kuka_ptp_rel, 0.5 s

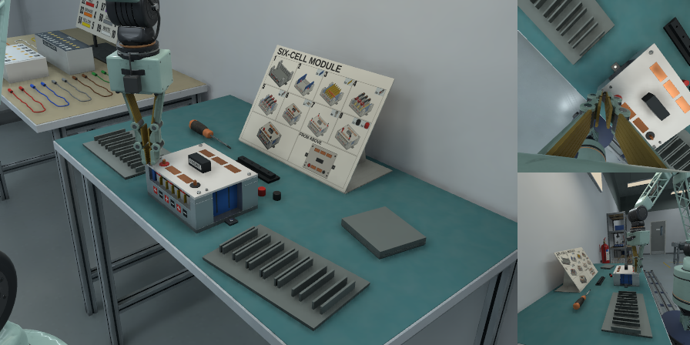R joints 53 20 119 -1 40 -4, 392 -485 116, -1 -1 -100, -74 -67 1, 8. Torso joints 10. Camera -680 3 668, 71 -53 -46, -60 -80 0

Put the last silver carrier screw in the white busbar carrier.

PTP_REL {A1 -0.74, A2 0.10, A3 -0.17, A4 -0.19, A5 -0.08, A6 37.30}
GRIP(22.9)
